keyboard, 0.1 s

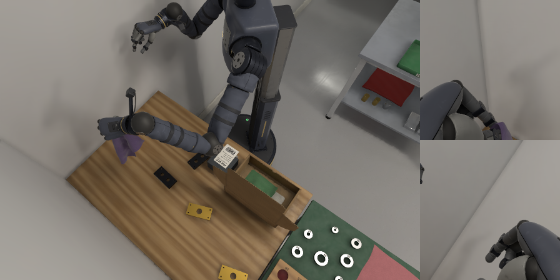R -346 884 876, -52 70 -48, -58 -71 -40, 13, tips 15 27 124, 15 67 126, 7 44 74, -10 40 66, -22 39 60. L -412 885 519, -33 80 50, 94 21 28, 0, tips 16 -39 125, 17 -52 126, 7 -45 63, -10 -43 56, -22 -42 51. Base. Camera 1386, -4 89 44, 100 5 0

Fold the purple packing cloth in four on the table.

B -13 0 0.0
